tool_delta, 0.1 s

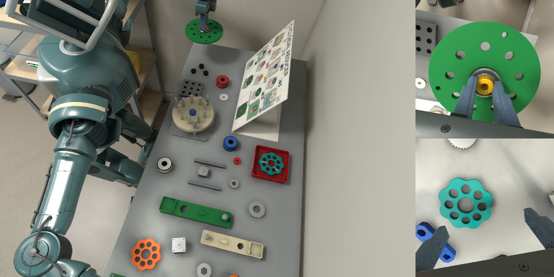R -51 821 -65, 0 100 0, 83 0 -56, 110. L 6 678 958, 0 100 -1, 25 1 97, 23. Base. Camera 883, 3 86 51, 100 -3 0

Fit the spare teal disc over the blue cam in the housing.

R503494500500500518500 L500500499500500500491 B500500500
